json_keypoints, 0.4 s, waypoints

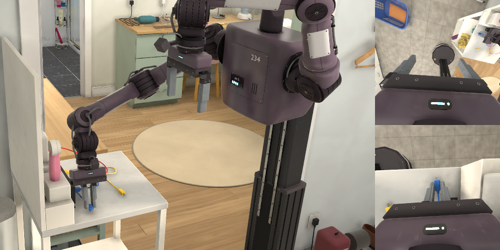R 567 -217 27, 10 33 -94, 99 -11 7, 14. L 520 179 528, 0 0 -100, 0 -100 0, 110. Base. Camera 1255 1079 968, -58 -71 -40, -79 61 7
{"right": {"points": [554.6, -256.7, 139.7, 549.9, -214.7, 26.1, 583.7, -218.5, 28.4]}, "left": {"points": [519.7, 178.6, 647.6, 519.5, 113.7, 527.5, 519.5, 243.7, 527.7]}, "base": [0.0, 0.0, 0.000]}

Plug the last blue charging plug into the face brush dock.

{"right": {"points": [522.1, -259.0, 195.7, 540.9, -221.7, 82.8, 557.6, -232.6, 83.8]}, "left": {"points": [518.9, 178.1, 648.0, 518.8, 113.1, 527.9, 518.8, 243.1, 528.0]}}
